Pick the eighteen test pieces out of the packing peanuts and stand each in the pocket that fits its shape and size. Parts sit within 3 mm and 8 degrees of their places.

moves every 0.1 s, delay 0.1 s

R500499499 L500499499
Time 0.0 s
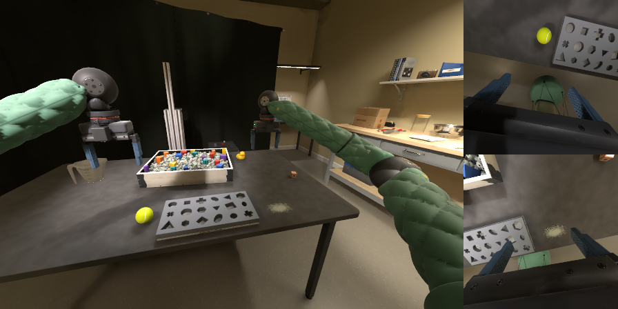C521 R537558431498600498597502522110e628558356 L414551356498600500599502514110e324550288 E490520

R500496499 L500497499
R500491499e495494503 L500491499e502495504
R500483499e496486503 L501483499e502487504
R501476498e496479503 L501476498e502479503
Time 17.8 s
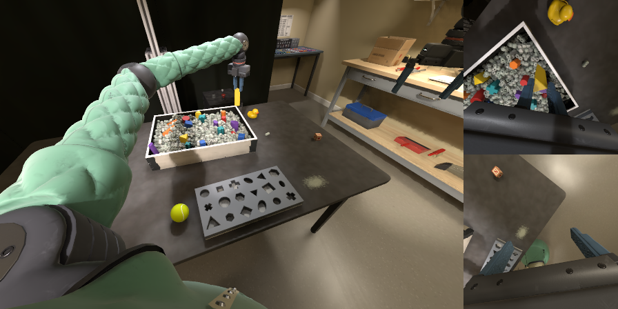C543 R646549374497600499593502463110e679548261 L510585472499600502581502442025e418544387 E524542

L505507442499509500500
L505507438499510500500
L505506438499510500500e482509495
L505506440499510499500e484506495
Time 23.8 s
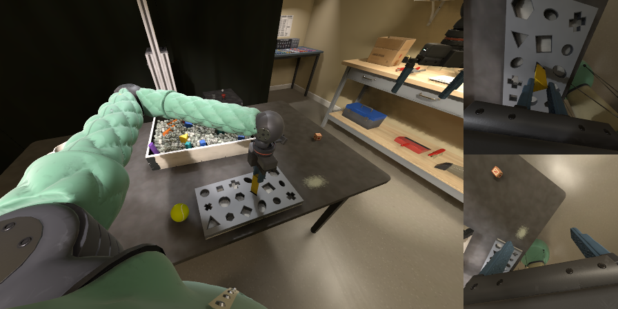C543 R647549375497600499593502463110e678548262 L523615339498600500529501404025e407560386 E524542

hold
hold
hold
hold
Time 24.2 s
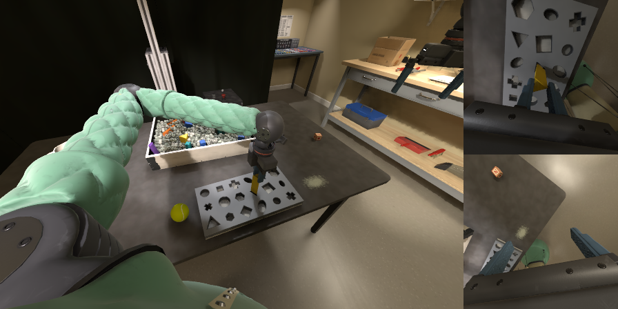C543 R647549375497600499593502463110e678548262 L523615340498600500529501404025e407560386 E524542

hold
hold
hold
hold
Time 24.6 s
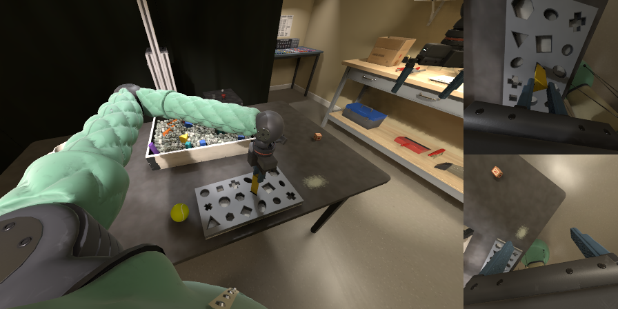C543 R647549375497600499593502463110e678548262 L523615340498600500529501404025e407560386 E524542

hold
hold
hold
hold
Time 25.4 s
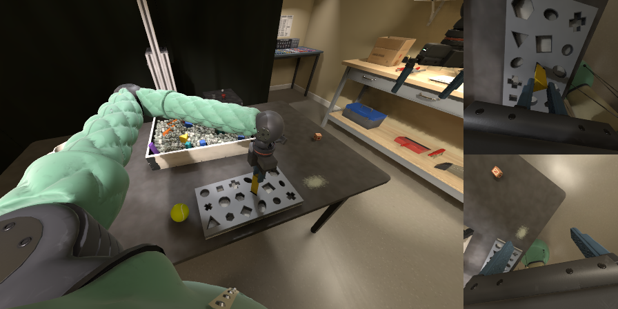C543 R647549375497600499593502463110e678548262 L523615340498600500529501404025e407560386 E524542

hold
hold
hold
hold
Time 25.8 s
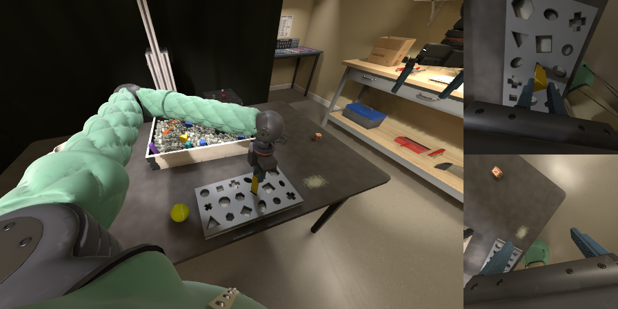C543 R647549375497600499593502463110e678548262 L523615340498600500529501404025e407560386 E524542

hold
L499500500501500499500
L499501500
L499503500e499501500
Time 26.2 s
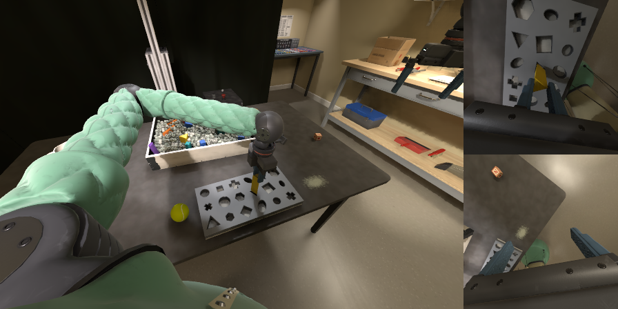C543 R647549375497600499593502463110e678548262 L523615340499600501529501404025e407560386 E524542

L499504499
L499505499
L499505499
L500505500
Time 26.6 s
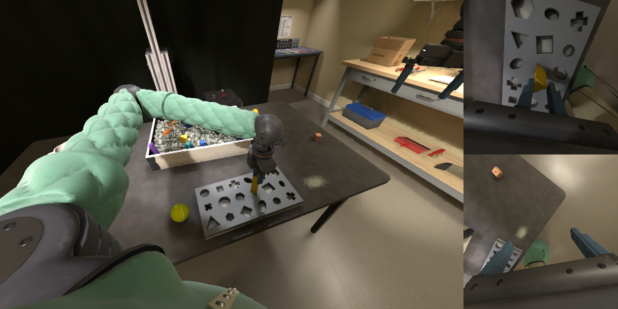C543 R647549375497600499593502463110e678548262 L523618340499600501529501404025e407561386 E524542

L500505499
L500505499
L500504499
L500503500
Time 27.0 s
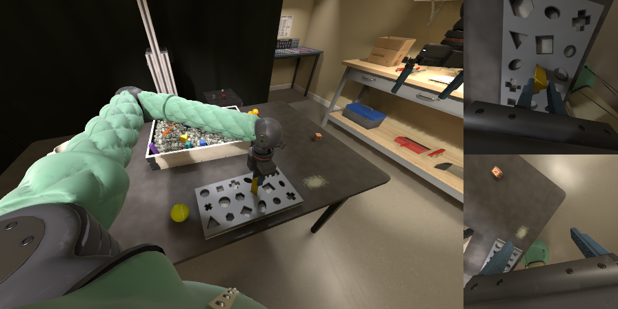C543 R647549375497600499593502463110e678548261 L523620340499600501529501404025e407562386 E524542

L499503500
L499504499
L499504499
L500502499
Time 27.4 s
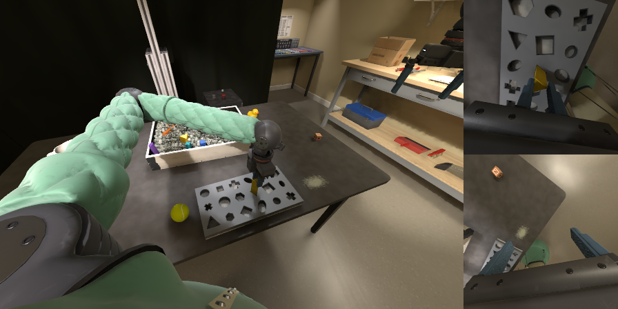C543 R647549375497600499593502463110e678548262 L523622340499600501529501404025e407563385 E524542

L499501499500500499514
L499500499500500499508
hold
hold
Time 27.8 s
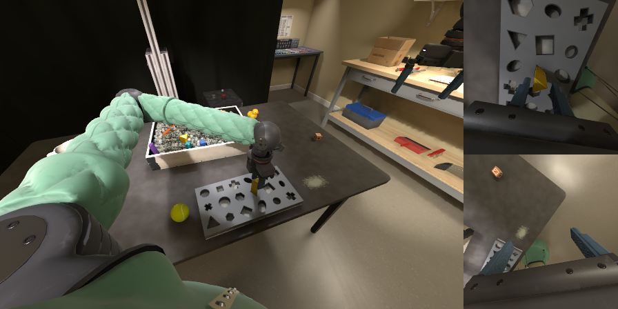C543 R647549375497600499593502463110e678548262 L523623340500600501529501404038e407564385 E524542

hold
hold
hold
hold
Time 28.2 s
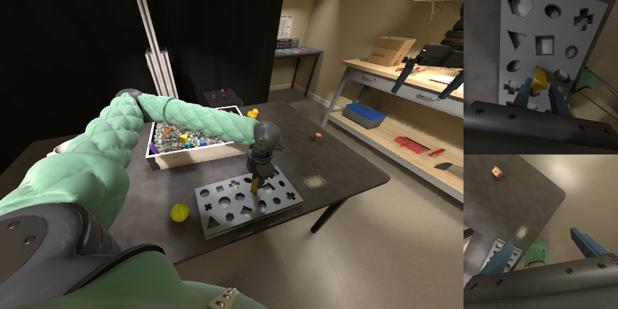C543 R647549375497600499593502463110e678548262 L523623340500600501529501404033e407564385 E524542

hold
hold
hold
hold
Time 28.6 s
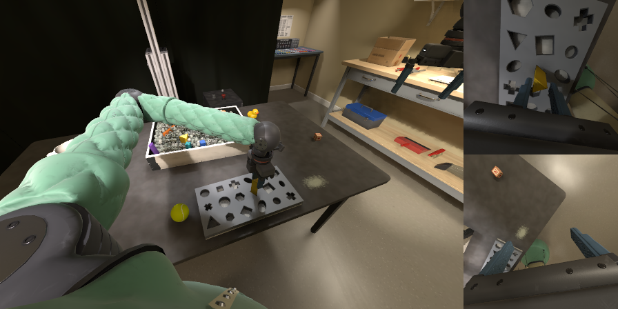C543 R647549375497600499593502463110e678548262 L523623340500600501529501404033e407564385 E524542

hold
hold
hold
hold
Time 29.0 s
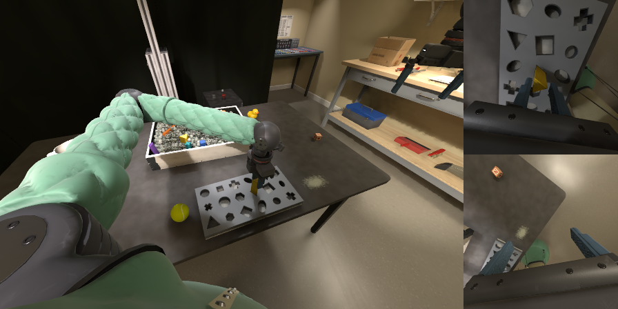C543 R647549375497600499593502463110e678548262 L523623340500600501529501404033e407564385 E524542

hold
hold
hold
hold
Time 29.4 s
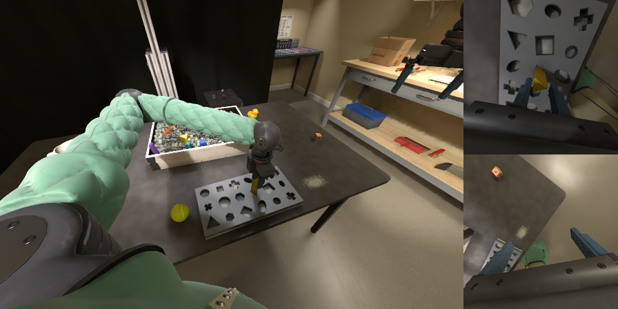C543 R647549375497600499593502463110e678548262 L523623340500600501529501404033e407564385 E524542

hold
hold
hold
hold
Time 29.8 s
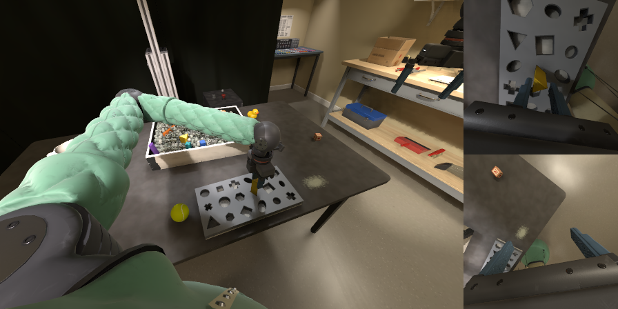C543 R647549375497600499593502463110e678548262 L523623340500600501529501404033e407564385 E524542

hold
hold
hold
hold
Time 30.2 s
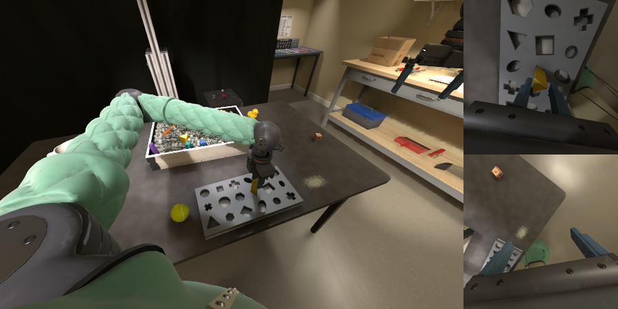C543 R647549375497600499593502463110e678548262 L523623340500600501529501404033e407564385 E524542

hold
hold
hold
hold
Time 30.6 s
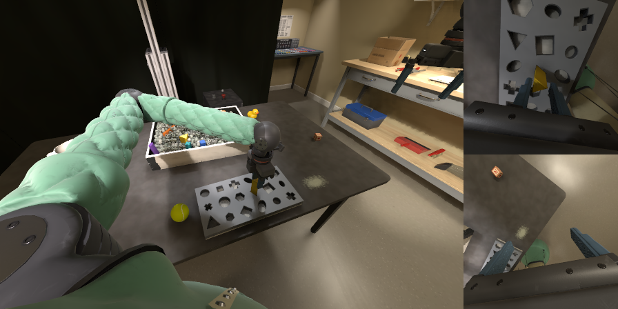C543 R647549375497600499593502463110e678548262 L523623340500600501529501404033e407564385 E524542

hold
hold
hold
hold
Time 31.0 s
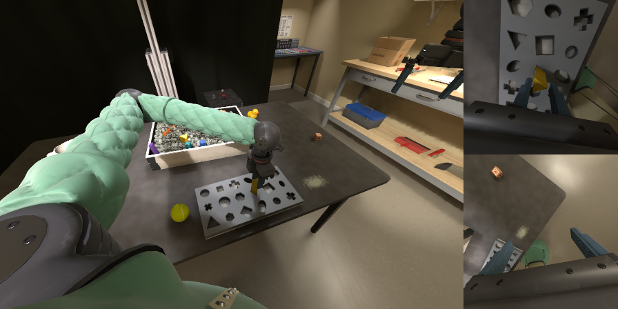C543 R647549375497600499593502463110e678548262 L523623340500600501529501404033e407564385 E524542

hold
hold
hold
hold
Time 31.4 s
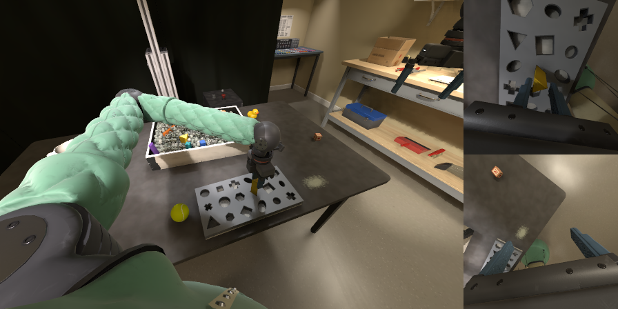C543 R647549375497600499593502463110e678548262 L523623340500600501529501404033e407564385 E524542

hold
hold
hold
hold
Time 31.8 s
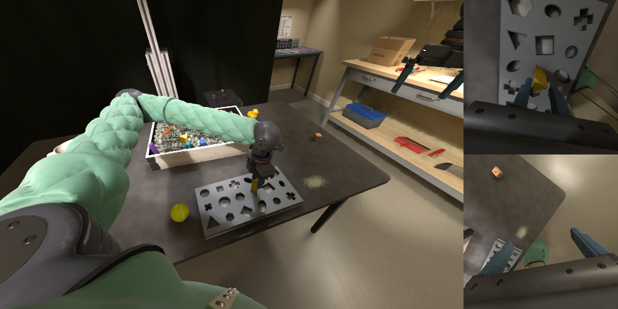C543 R647549375497600499593502463110e678548262 L523623340500600501529501404033e407564385 E524542

hold
hold
hold
hold
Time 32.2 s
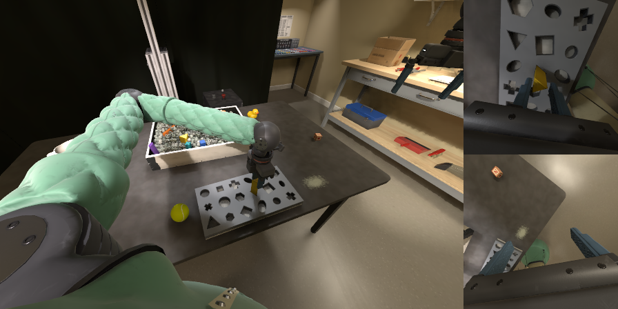C543 R647549375497600499593502463110e678548262 L523623340500600501529501404033e407564385 E524542

hold
hold
hold
hold
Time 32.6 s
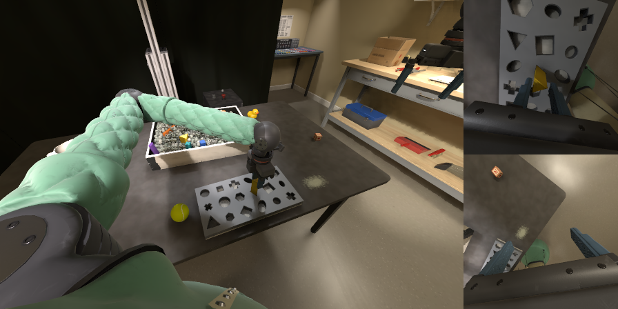C543 R647549375497600499593502463110e678548262 L523623340500600501529501404033e407564385 E524542

hold
hold
hold
hold
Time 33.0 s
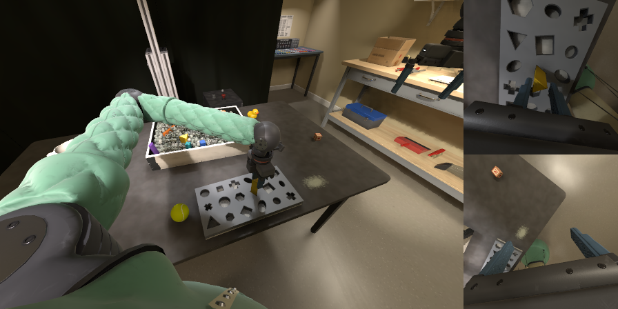C543 R647549375497600499593502463110e678548262 L523623340500600501529501404033e407564385 E524542

hold
hold
hold
hold
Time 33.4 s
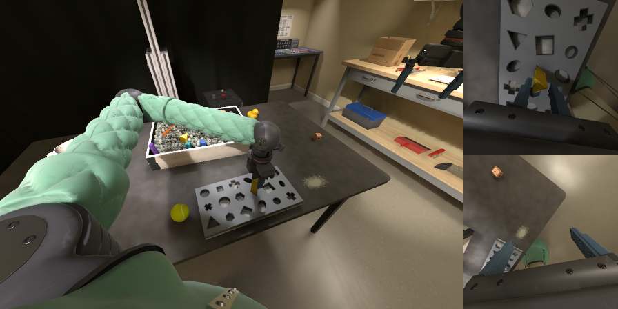C543 R647549375497600499593502463110e678548262 L523623340500600501529501404033e407564385 E524542

hold
hold
hold
hold
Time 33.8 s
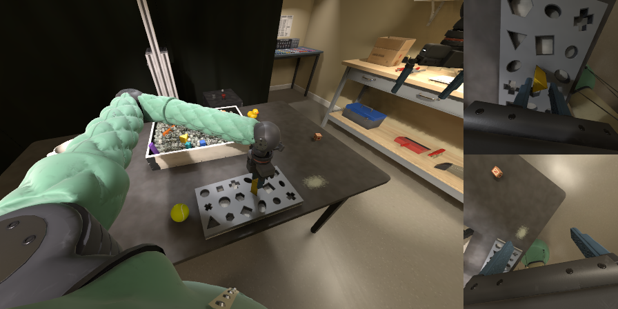C543 R647549375497600499593502463110e678548262 L523623340500600501529501404033e407564385 E524542

hold
hold
hold
hold
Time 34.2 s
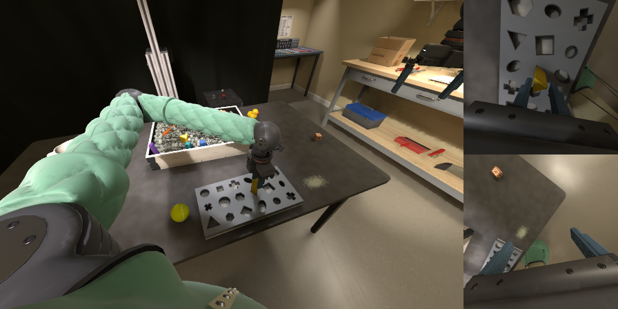C543 R647549375497600499593502463110e678548262 L523623340500600501529501404033e407564385 E524542

hold
hold
hold
hold
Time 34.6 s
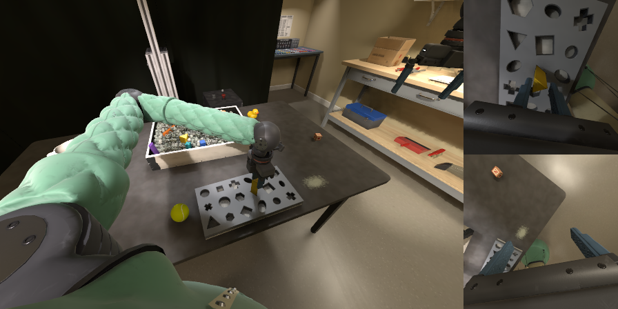C543 R647549375497600499593502463110e678548262 L523623340500600501529501404033e407564385 E524542

hold
hold
hold
hold
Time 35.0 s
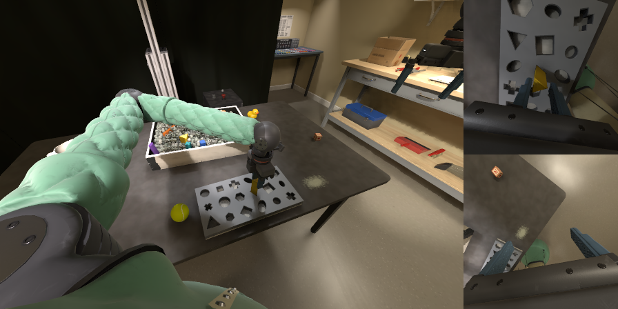C543 R647549375497600499593502463110e678548262 L523623340500600501529501404033e407564385 E524542

hold
hold
hold
hold
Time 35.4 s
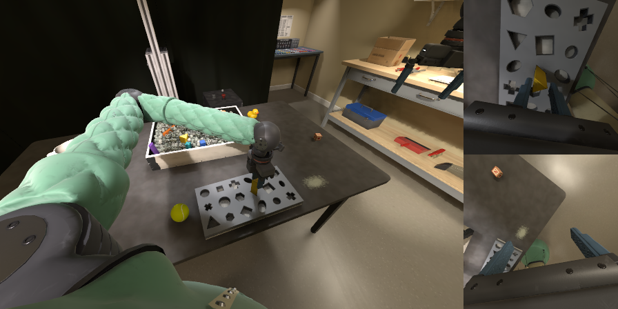C543 R647549375497600499593502463110e678548262 L523623340500600501529501404033e407564385 E524542

hold
hold
hold
hold
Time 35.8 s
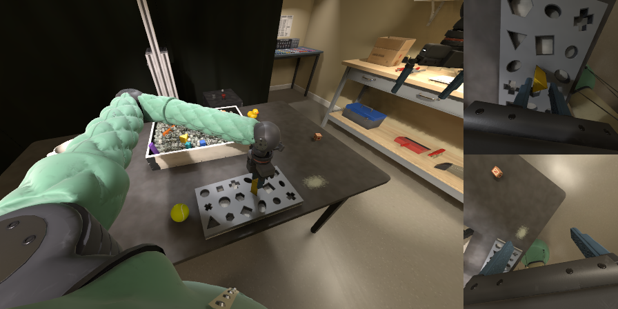C543 R647549375497600499593502463110e678548262 L523623340500600501529501404033e407564385 E524542

hold
hold
hold
hold
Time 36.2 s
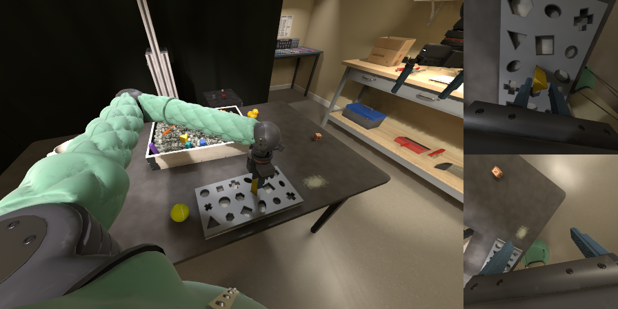C543 R647549375497600499593502463110e678548262 L523623340500600501529501404033e407564385 E524542

hold
hold
hold
hold
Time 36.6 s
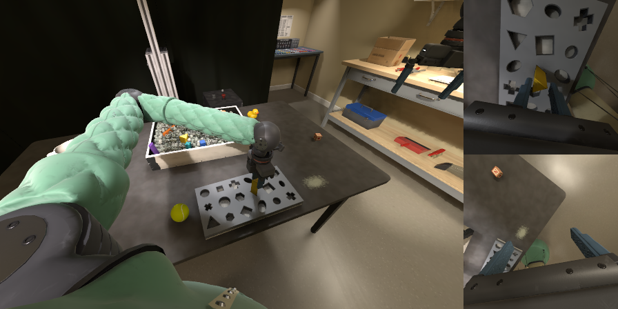C543 R647549375497600499593502463110e678548262 L523623340500600501529501404033e407564385 E524542

hold
hold
hold
hold
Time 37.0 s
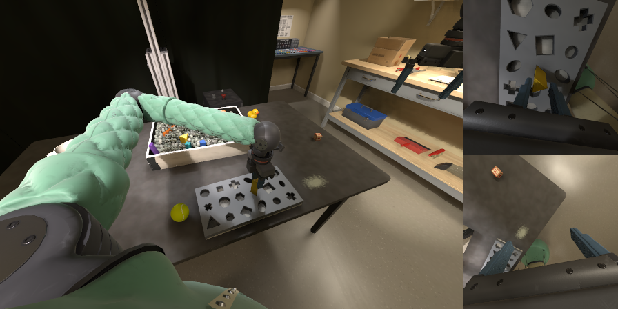C543 R647549375497600499593502463110e678548262 L523623340500600501529501404033e407564385 E524542

hold
hold
hold
hold
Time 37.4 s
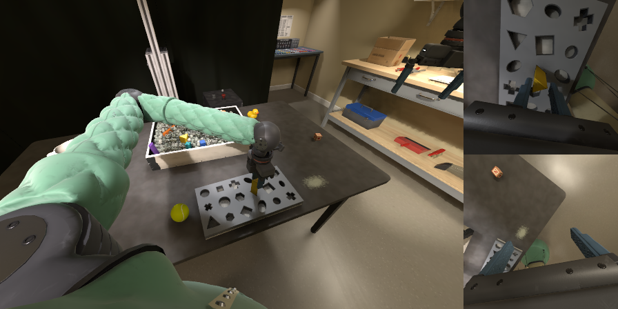C543 R647549375497600499593502463110e678548262 L523623340500600501529501404033e407564385 E524542

hold
hold
hold
hold
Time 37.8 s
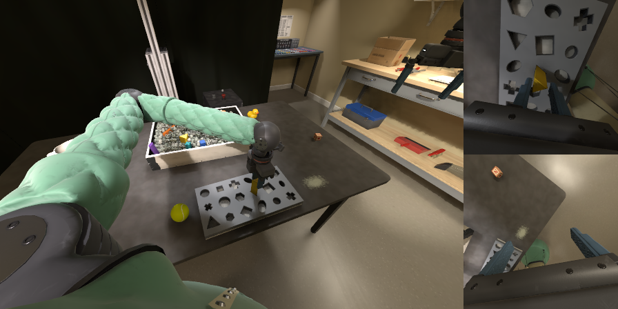C543 R647549375497600499593502463110e678548262 L523623340500600501529501404033e407564385 E524542

hold
hold
L499491499
L499482501500500500508
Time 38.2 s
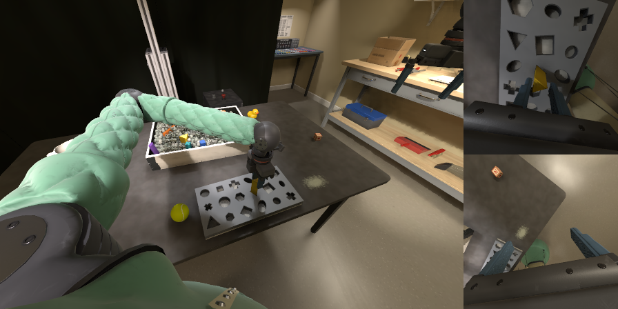C543 R647549375497600499593502463110e678548262 L523623340500600501529501404033e407564385 E524542

L497470509
L495464519500501500500
L491471533e481484494
L487486544500501500500e476491492
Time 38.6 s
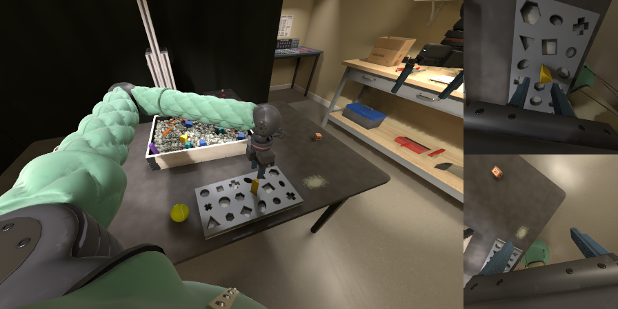C543 R647549375497600499593502463110e678548262 L522611345500600501528501404041e404559385 E524542

L485495552500502500500
L485499555500503500500
L486500553501504500500
L485502552501505500500
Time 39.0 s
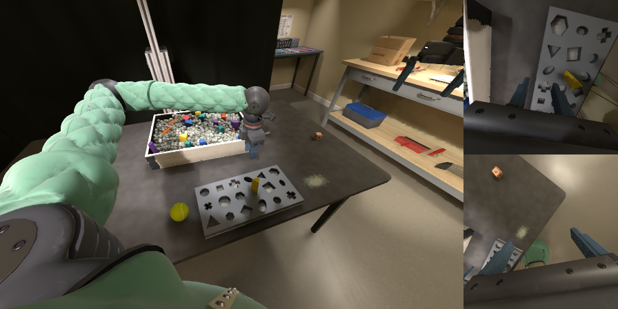C543 R647547375497600499593502463110e678548262 L517608367500600500525501403041e393555381 E524542

L485501554501505500500e488501494
L486501554501505500500e492500497
L485500555501505500500e495500497
L485502553500505500500e498506499
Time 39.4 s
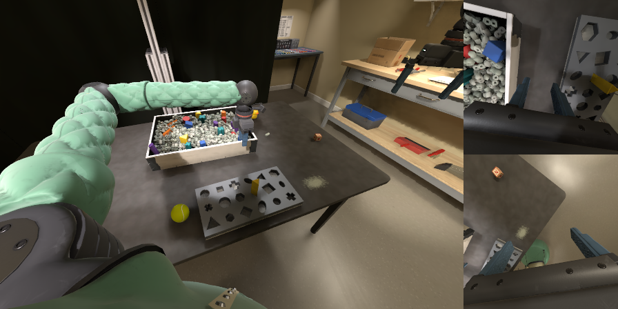C543 R647548375497600499593502463110e679547262 L511610390500600501518501402041e386555378 E524542

L485497554501505500500e500501500
L485501552501505500500e504502502
L485498554501505500500
L485500552501505500500
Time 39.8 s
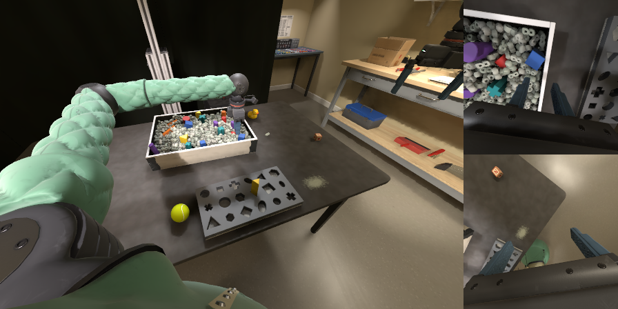C543 R647549375497600499593502463110e679548261 L505611413500600501510501401041e384556376 E524542

L485501553501505500500
L487502552501505500500
L487501552501505500500e517502508
L487500551501505500500e519499509
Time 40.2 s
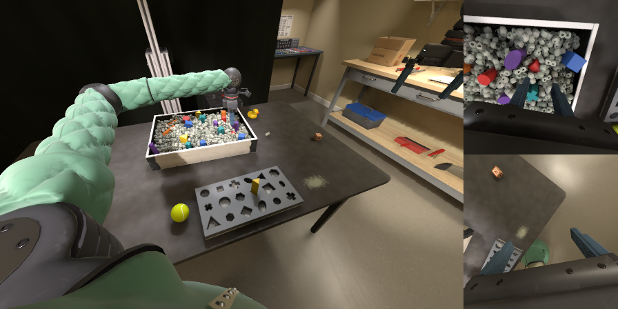C543 R647549375497600499593502463110e679548261 L499612435500600501503501400041e386557377 E524542

L486500552501505500500
L485501554501504500500
L486501554501503500500
L487502552501503500500
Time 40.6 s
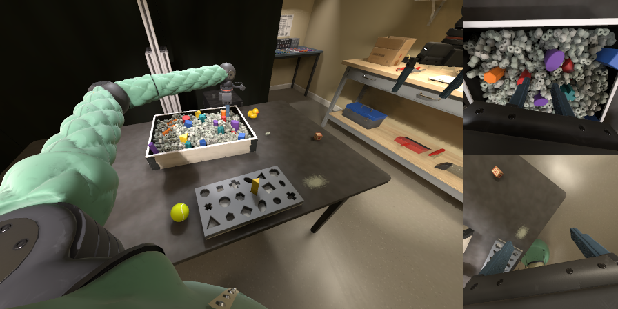C543 R647548375497600499593502463110e678548261 L492612458501600500497500400041e392556380 E524542

L487501551e535503513
L487499548e538500514
L491499535
L494500522
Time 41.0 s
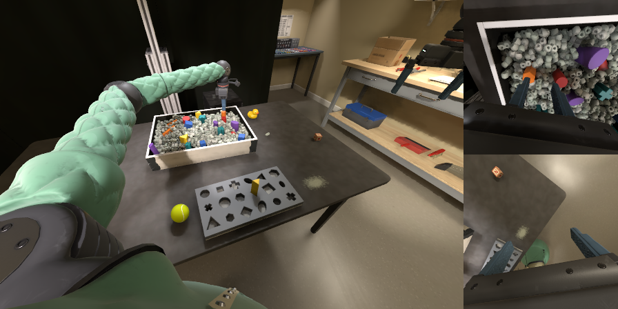C543 R646549374497600499593502463110e679549261 L487614479501600500494500400041e402557383 E524542

L498500510
L500498503
hold
hold
